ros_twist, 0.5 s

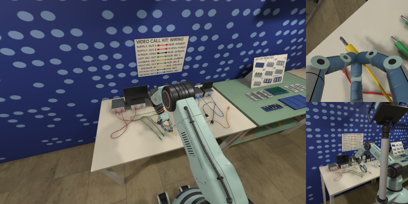R 409 -35 55, -63 -34 -70, 62 32 -72, 0, tips 0 -8 144, 7 3 143, -8 3 143. Base. Head -14 44. Camera 52 190 731, 70 -17 -69, -24 -97 0

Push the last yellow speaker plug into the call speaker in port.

twist: {linear: {x: 0.036, y: -0.054, z: 0.035}, angular: {x: 0.08, y: -0.16, z: 0.27}}
gripper: {position: 0.000}
thumb: {thumb_x: 0.000, thumb_y: 0.000, thumb_z: 0.000}
index: {index_x: 0.000, index_y: 0.000, index_z: 0.000}
middle: {middle_x: 0.000, middle_y: 0.000, middle_z: 0.000}
cmd_vel: {linear: {x: 0.000, y: 0.000}, angular: {z: 0.000}}
head: {pan: 0.00, tilt: 0.00}
